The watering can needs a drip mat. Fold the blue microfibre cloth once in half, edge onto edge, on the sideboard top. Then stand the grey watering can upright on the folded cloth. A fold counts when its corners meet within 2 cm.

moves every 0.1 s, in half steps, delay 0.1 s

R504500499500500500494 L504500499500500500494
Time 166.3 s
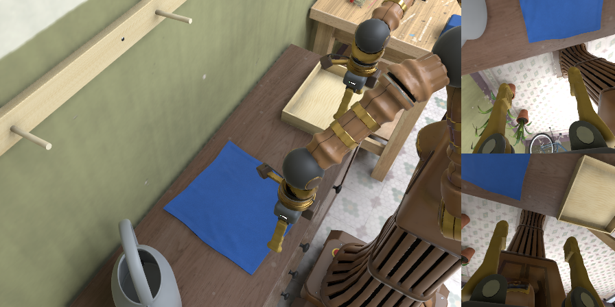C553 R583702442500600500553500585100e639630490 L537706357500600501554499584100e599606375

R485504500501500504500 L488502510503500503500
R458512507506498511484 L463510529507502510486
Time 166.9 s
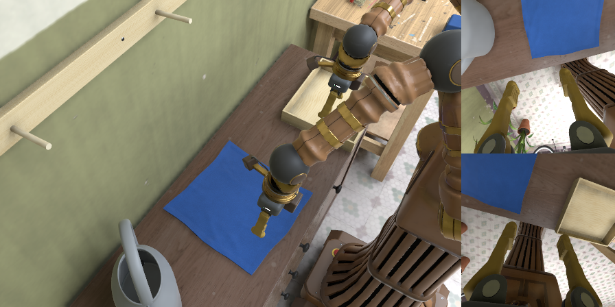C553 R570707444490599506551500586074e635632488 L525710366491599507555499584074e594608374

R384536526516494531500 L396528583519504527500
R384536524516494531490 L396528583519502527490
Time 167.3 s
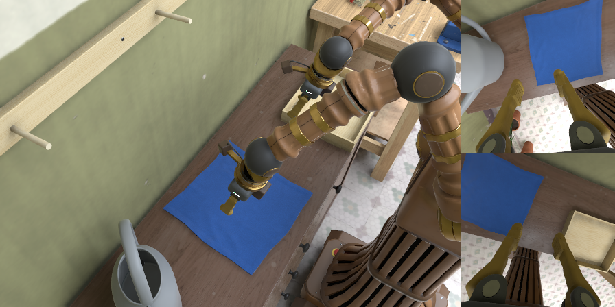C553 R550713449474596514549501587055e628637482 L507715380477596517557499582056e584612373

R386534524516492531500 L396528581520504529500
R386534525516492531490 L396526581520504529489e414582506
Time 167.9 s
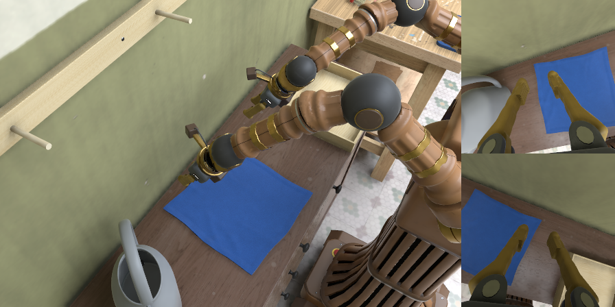C553 R520722456450584524543500590036e617650472 L480722402456584533560500580036e567625369

R431504534 L426502553
R453498532 L447498544
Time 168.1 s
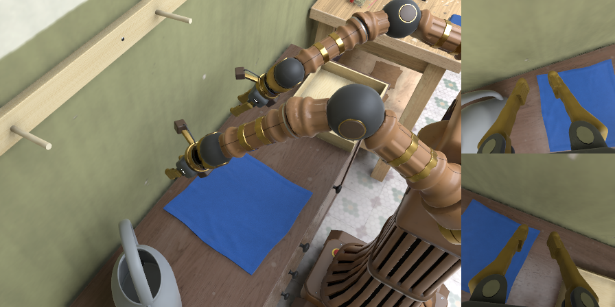C553 R511723459447581525542499591036e614656469 L472723407453581536560499580036e562631369

R476496522 L469496529
L487496512
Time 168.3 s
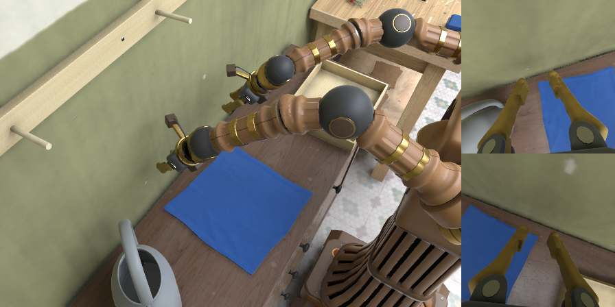C553 R507723462447581525542499591036e612661466 L467723412453581536560499580036e561637374

hold
hold
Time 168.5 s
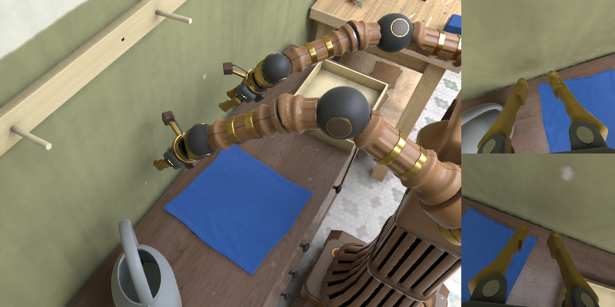C553 R505723463447581525542499591036e611663465 L466723413453580536560499580036e560639376

hold
hold
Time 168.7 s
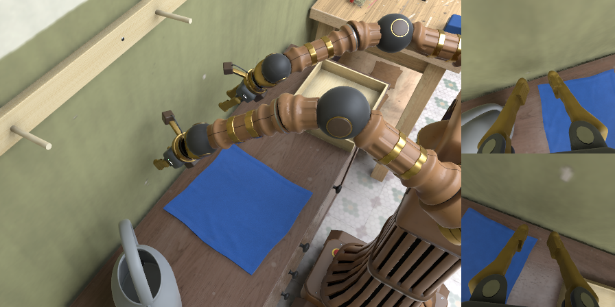C553 R505723463446580525542499591036e611664465 L466723413453580536560500580036e560639376

hold
hold
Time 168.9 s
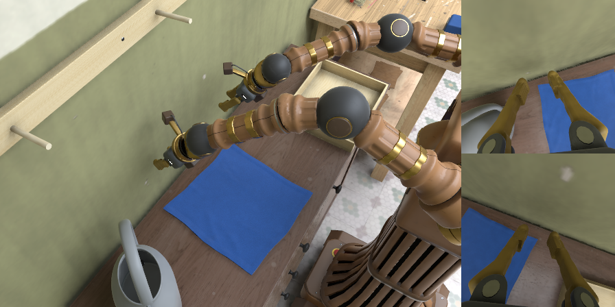C553 R505723463446580525542499591036e611664465 L466723413453580536560500580036e560639376

R514496498 L506496492
R516494497 L506494492
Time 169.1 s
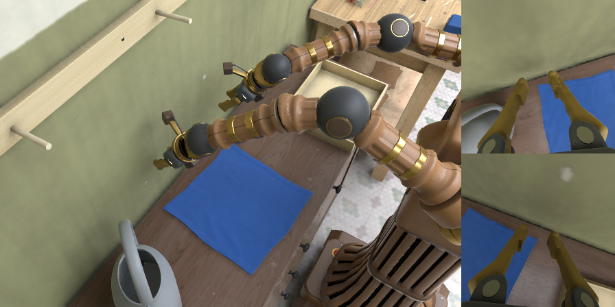C553 R505723463446580525542499591036e611663465 L466723413452580536560500580036e560639376

hold
hold
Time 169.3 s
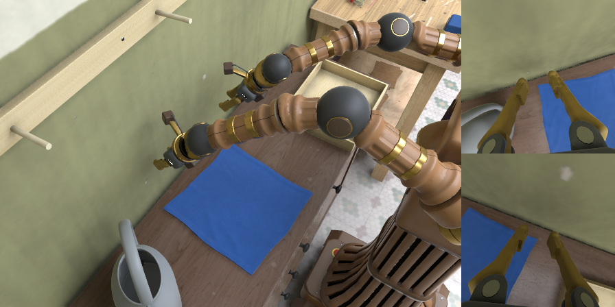C553 R505723463446580526542499591036e611663465 L466722413452580536560500580036e560639376

hold
L505498494
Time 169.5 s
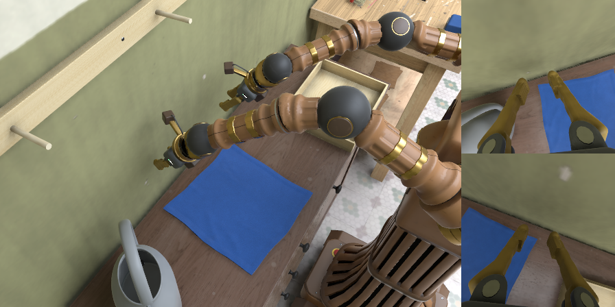C553 R506722463446580526542499591036e611663465 L466722413452580536560500580036e560639376

hold
hold
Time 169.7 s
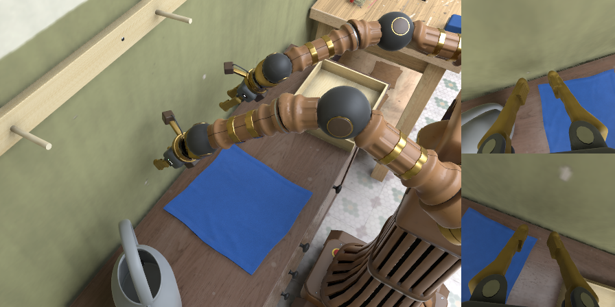C553 R506722463446580526542499591036e611663465 L466722413452580536560500580036e560639376

R511502496e490542480 L505504494e486550523
R511514496e490552480 L505514494e486562523
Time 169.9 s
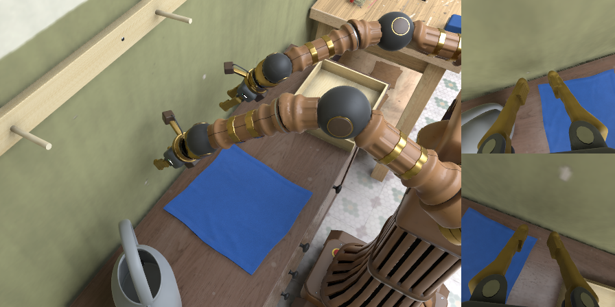C553 R506722463446580526542499591036e611663465 L466722413452580536560500580036e560639376

R511528496e490566480 L505528494e486576521
R511540496e490580480 L505542494e485586517
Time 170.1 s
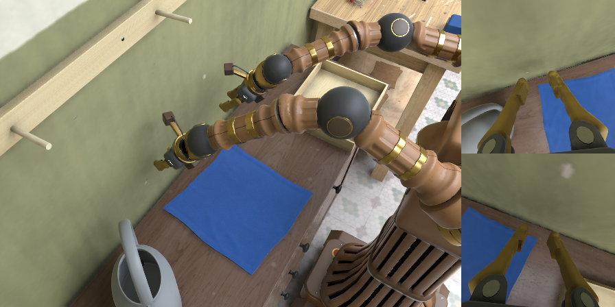C553 R506724464446580525542500591036e611664465 L466724413452580536560500580036e560640376

R511550496e490588480 L505554494e482594516
R512554498e490592480 L505556494e482596516
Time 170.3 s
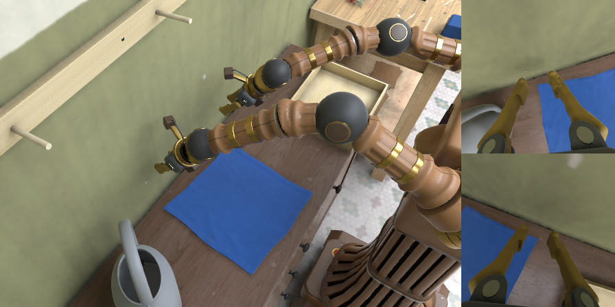C553 R506728463446580525542500591036e611667465 L466728413452580536560500580036e560643377

R512554498e490592482 L505556494e482596516
R512548498e490588482 L505548494e485592517
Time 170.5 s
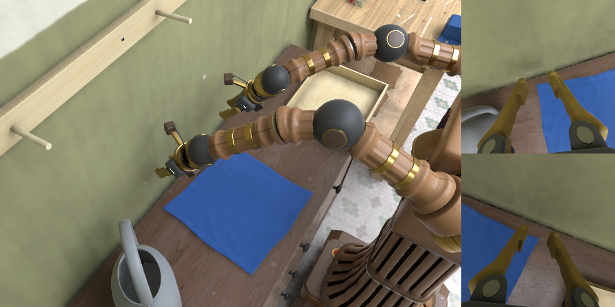C553 R506733463446580525542499591036e611671465 L466733413452580536560500580036e560648376

R511544496e490584482 L505544494e486590517
R511542496e492584482 L505542494e486588517
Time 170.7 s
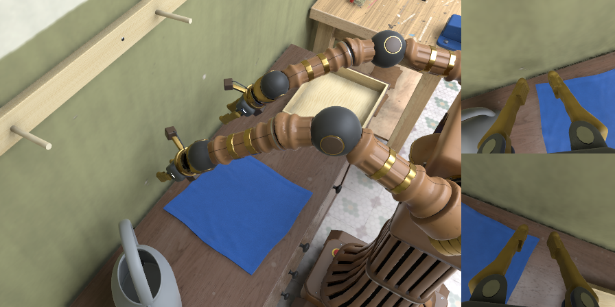C553 R506738464446580526542499591036e611676465 L466738413452580536560500580036e560652376

R511544496e490584482 L505546494e486590517
R512544498e490584482 L505546494e486590517
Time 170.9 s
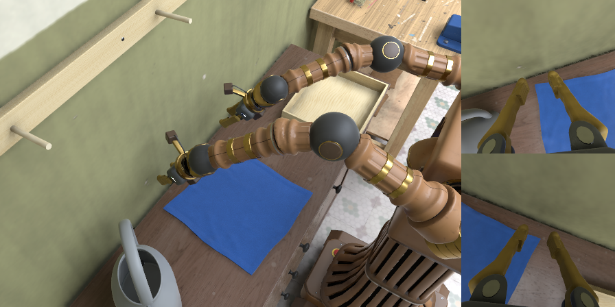C553 R506741463446580525542500591036e611680465 L466741413452580536560500580036e560656376

R512544498e490584482 L505546494e486590517
R511542496e492584482 L505544494e486590517
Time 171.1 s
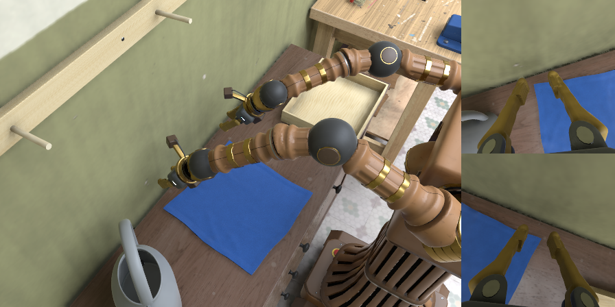C553 R506746464446580525542500591036e611684465 L466746413452580536560500580036e560660376

R511546496e490586482 L505546494e486590517
R510544497e490584482 L505546494e486590517
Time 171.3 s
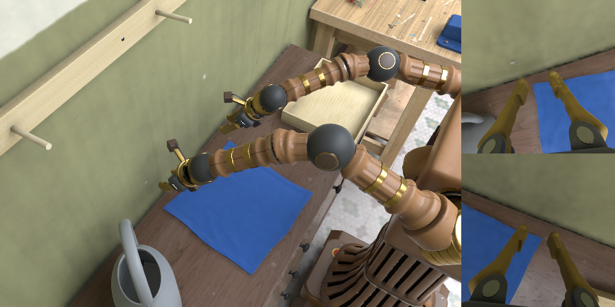C553 R506750463446580525542499591036e611688465 L466750413452580536560500580036e560665377

R510546499e490584482 L505546494e486588515
R512544498e491584484 L505546494e486588515
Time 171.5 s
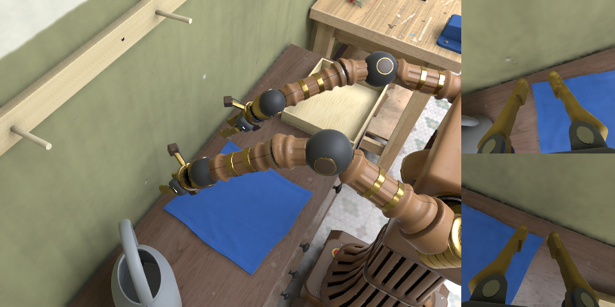C553 R506754463446580525542500591036e611693465 L466754413452580536560500580036e560669377

R512544498e491584484 L505544494e486588515
R512544498e493584483 L505544494e488588516
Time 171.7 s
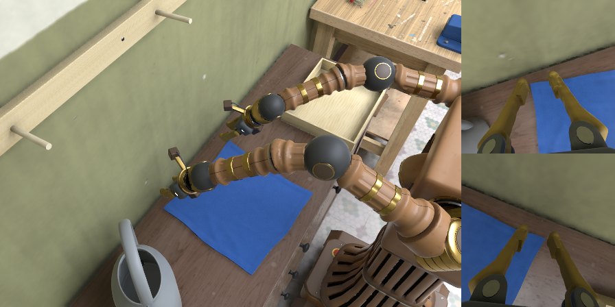C553 R506758463446580525542499591036e611697465 L466758413452580536560500580036e560673377

R510546497e492586482 L505546494e488590516
R511546496e492586482 L505548494e488592516
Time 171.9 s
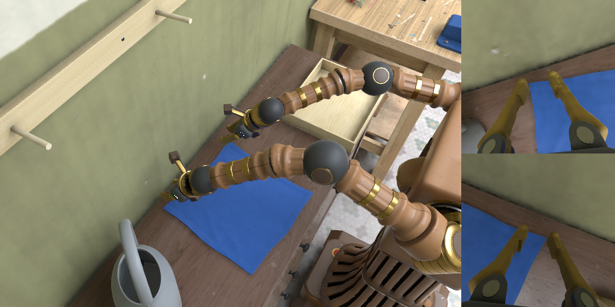C553 R506762464446580525542499591036e611701465 L466762413452580536560500580036e560677377

R511542496e493584483 L503544495e488590516
R512532498e493574485 L503532497e491580518
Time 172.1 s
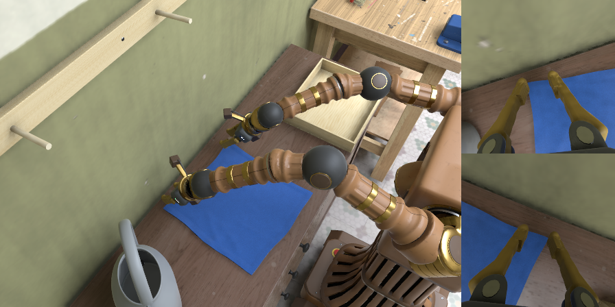C553 R506766463446580525542499591036e611705464 L466766413452580536560500580036e560682377

R510516499 L505518496
L505506496
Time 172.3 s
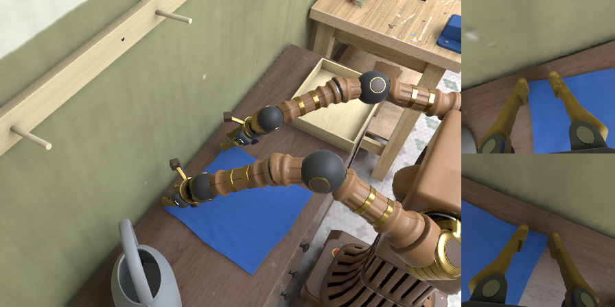C553 R506769464446580526542499591036e611709465 L466769413452580536560500580036e560686377

hold
hold
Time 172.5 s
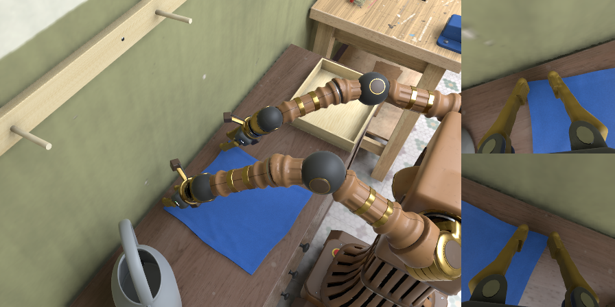C553 R506770464446580526542499591036e611711465 L466770413452580536560500580036e560687377

hold
hold
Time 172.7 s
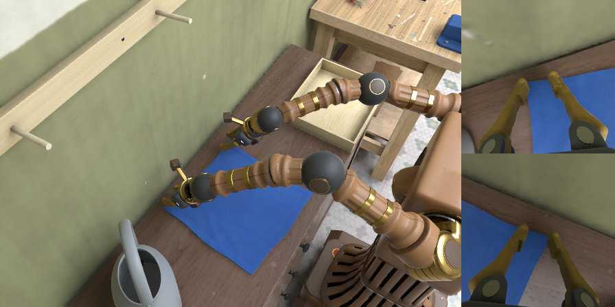C553 R506770464446580526542499591036e611711464 L466770413452580536560500580036e560687377

R507514496 L503514495
R503528495499498503500 L503528495501498502500
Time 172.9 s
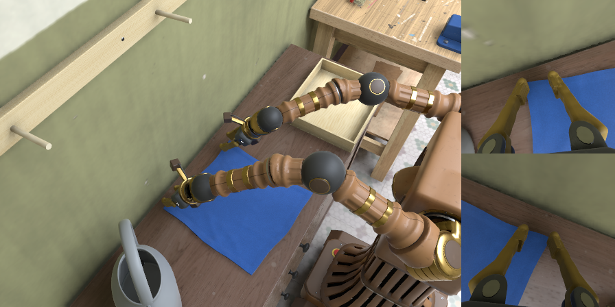C553 R506770464446580526542499591036e611711464 L466770413452580536560500580036e560687377

R503534495 L501534496
R508528498 L503528495
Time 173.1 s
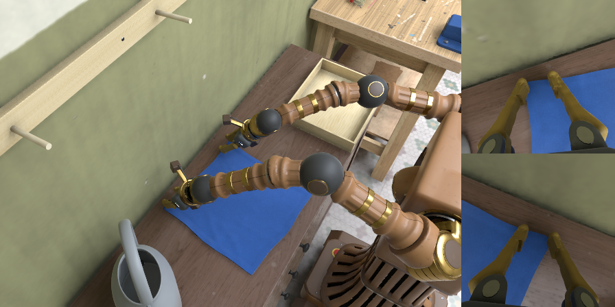C553 R505773463446580525542500591036e610712464 L466773413452580536560500580036e559688377

R511514496501500502500 L505516494
hold
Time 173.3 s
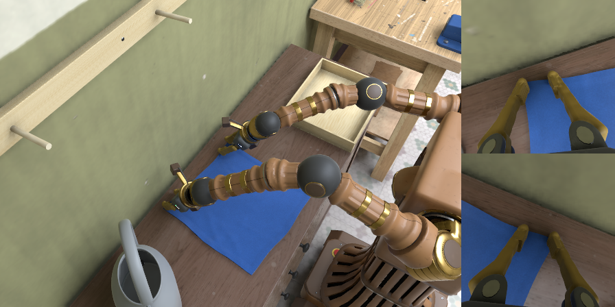C553 R504775463445580525541500591036e610714463 L465775413452580536559500580036e558690376

hold
hold
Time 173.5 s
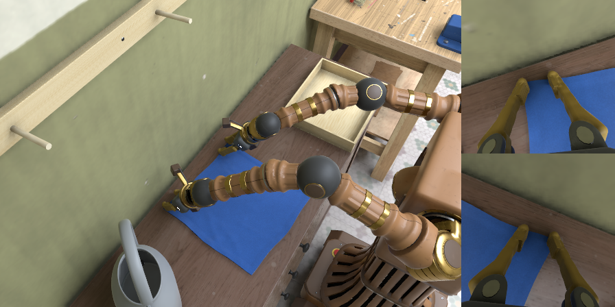C553 R504775463445580525542500591036e610715463 L466775413451580536559500580036e558690376

L505502494
R511502496 L505504494
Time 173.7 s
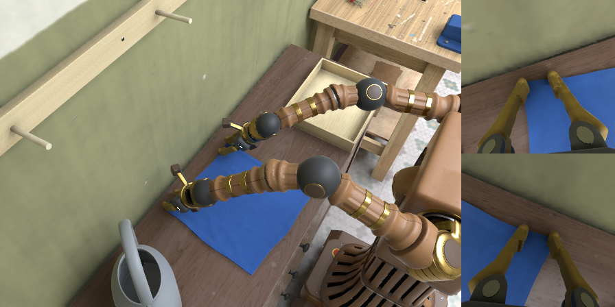C553 R504775463445580525542500591036e610715463 L466775413451580536559500580036e558690376

R511504496
L505506494
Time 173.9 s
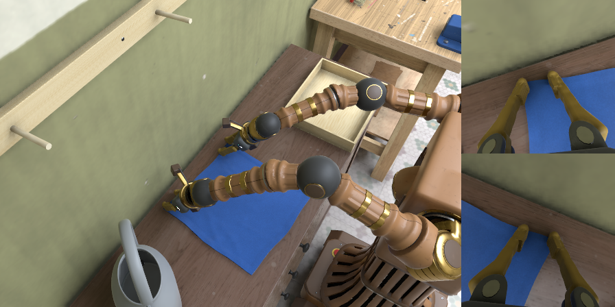C553 R504776463445580525542500591036e610715463 L466776413451580536559500580036e558690376

R511504496500500500494 L505506496500500500494
R511504494
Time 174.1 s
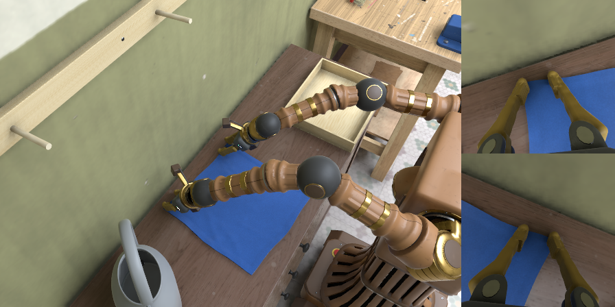C553 R504776463445580525542500591036e610715463 L466776413451580536559500580036e558690376

R510502493500500500490 L506506498500500500490
R510504493 L506506498
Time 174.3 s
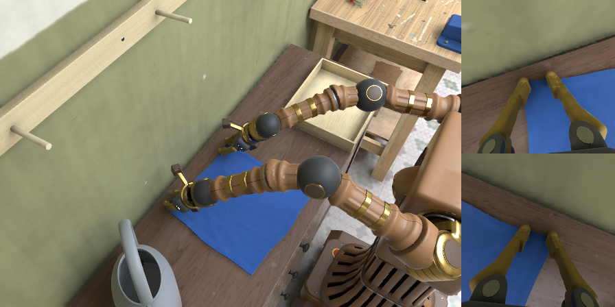C553 R504776463445580525542500591027e610715463 L466776413451580536560500580027e558690376

R510502493500500500493 L508506498500500500495
R510504493 L508506499
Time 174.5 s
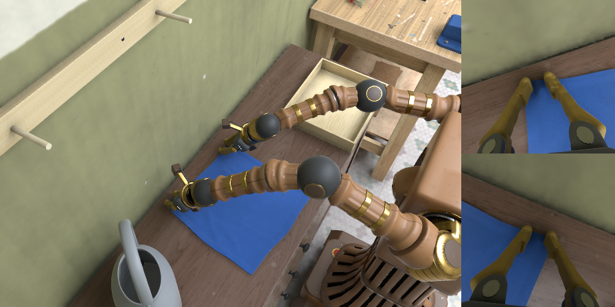C553 R504776463445580525542500591021e610715463 L466776414451579536560500580021e558690376

R510504493500500500494 L508506499500498500493
R512504492
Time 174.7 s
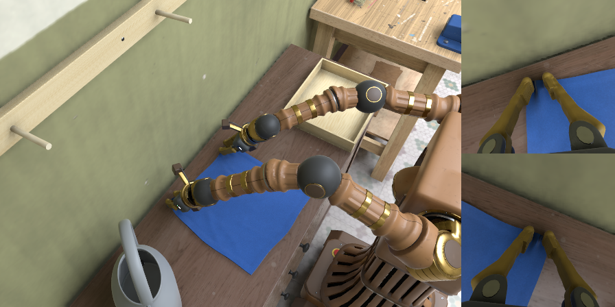C553 R504776462445580525542500591014e610716462 L466776414451579536560500580016e558690376

R512502492500500500496 L506506498500500500496
R512504490 L506506500
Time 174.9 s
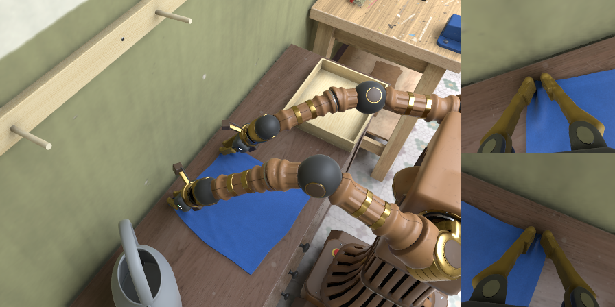C553 R504776462445579525542500591009e609716462 L467776414451579536559500580010e558690377

R510502493499500498495 L506506500
R510504493 L508506499
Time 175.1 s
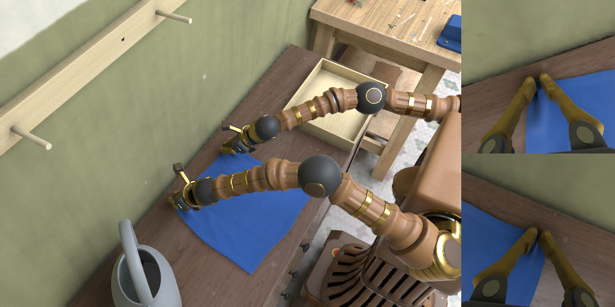C553 R504776461445579525542500591004e609716461 L467776415451579536560500580008e558690377

L508506499
R513504494
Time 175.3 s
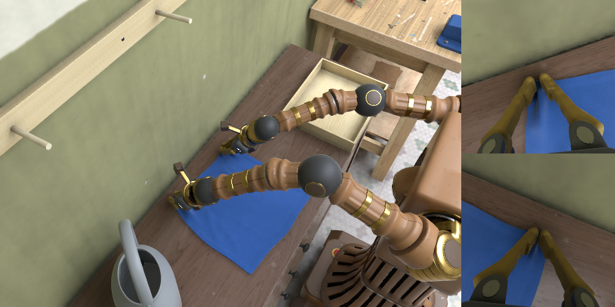C553 R503776461445580525542500591002e609717460 L467776415451579536560500580008e558690377

hold
hold
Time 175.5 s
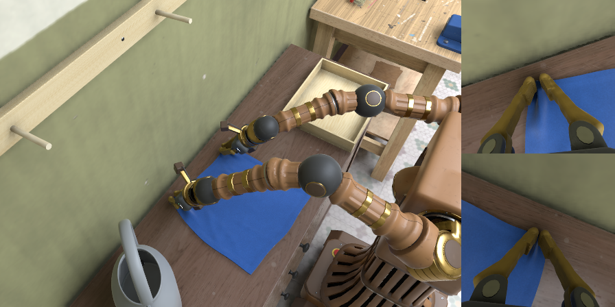C553 R503776461446580525542500591002e609717460 L467776415451579536560500580008e559690377

hold
R517488493501500502500 L510490493
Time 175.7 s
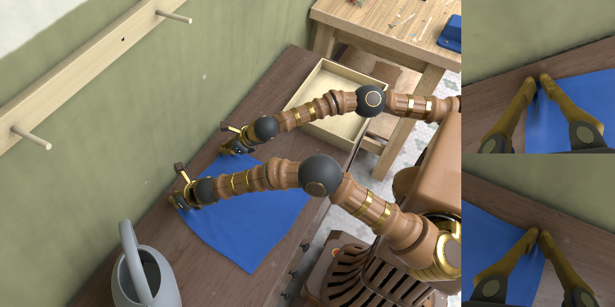C553 R503776461446580525542500591002e609717459 L467776415451579536560500580008e559690377

R522472489 L515472489
R527450485 L522450483501500502500
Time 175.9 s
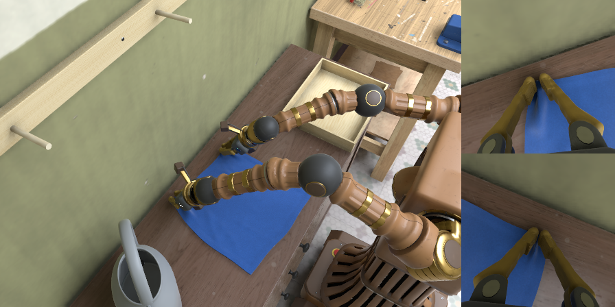C553 R503776460445580525542500591002e609717460 L468776415452580536560500580008e559689377

R532432482501500502500 L528430476501500504500
R542420474501500504500 L538420467504500505500
